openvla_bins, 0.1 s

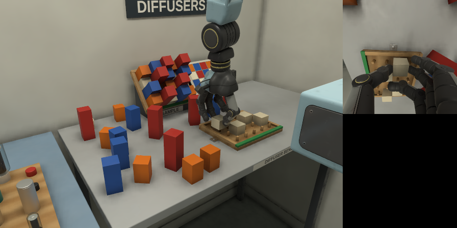R 167 10 861, 10 85 52, -57 -38 73, 34, tips 0 -28 176, 30 37 178, 0 29 179, -30 -17 149. Base. Camera 1286, -2 -92 -40

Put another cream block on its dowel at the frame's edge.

128 131 129 128 128 128 33 128 128 128 128 128 128 128 128 128 128 128 128 128 128 128
